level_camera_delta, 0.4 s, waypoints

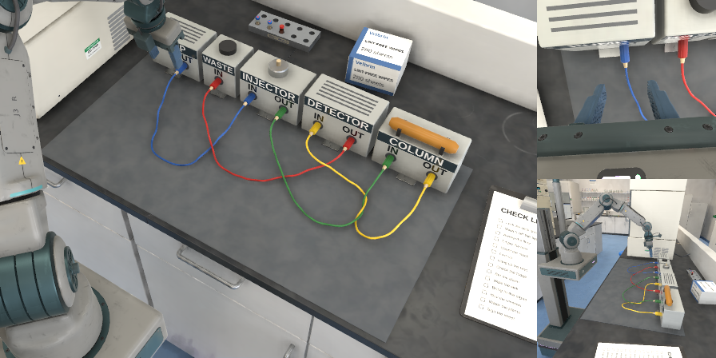R -200 876 1008, 12 97 21, 86 0 -51, 53. Base. Camera 1804, 2 79 61, 100 -3 0

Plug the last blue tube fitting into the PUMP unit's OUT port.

R479467465500500499507 B500500500
